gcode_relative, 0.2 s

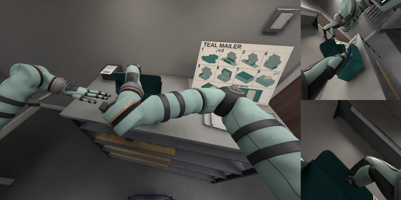R 544 56 1057, 81 -6 -59, 58 -4 81, 0, tips 12 37 102, 15 46 105, 1 45 106. L 506 259 935, 4 -23 -97, -14 96 -24, 25, tips 47 -87 62, 22 -121 81, 3 -128 86. Base. Head 0 31. Camera 210 2 1268, 70 0 -71, 0 -100 0

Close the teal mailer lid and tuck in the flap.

T2 G91 G1 X0.9 Y-13.9 Z-8.6 A1.7 B0.4 C-1.7 S24.8
